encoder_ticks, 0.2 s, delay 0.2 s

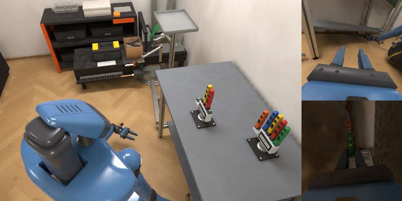R joints 60 12 40 148 -32 -65, 402 -659 69, 71 -68 -19, 14 -13 98, 22. L joints 14 18 52 86 -94 69, 531 101 198, 15 -99 -4, -99 -15 0, 42. Torso joints 22. Base. Camera -308 -592 1770, 59 37 -72, 54 -84 1
2736,2180,2501,3732,1689,1305,22,2210,2249,2640,3026,974,2838,42,22,0,0,2048

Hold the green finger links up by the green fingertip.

2736,2181,2497,3737,1682,1302,0,2210,2249,2641,3026,974,2839,42,22,16,-9,2048
